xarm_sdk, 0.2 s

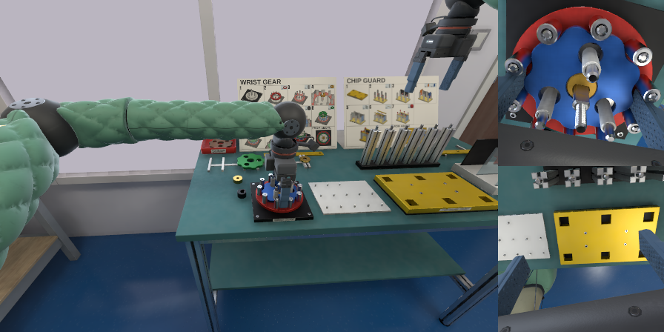R 613 -643 298, 0 0 -100, 0 -100 0, 110. L 577 -217 43, 0 0 -100, -99 17 0, 104. Base. Camera 147 -27 425, 82 -19 -54, -23 -97 0
right.set_servo_cartesian([613.3, -642.7, 298.5, -179.9, 0.1, 0.0])
right.set_gripper_position(850)
left.set_servo_cartesian([577.0, -217.3, 43.0, -179.8, 0.3, -99.8])
left.set_gripper_position(807)
base.move(0.0, 0.0, 0.0)

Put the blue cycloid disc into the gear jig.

right.set_servo_cartesian([613.2, -642.7, 298.5, -179.9, 0.1, 0.0])
left.set_servo_cartesian([576.7, -217.5, 42.5, -179.8, 0.2, -99.8])
left.set_gripper_position(850)
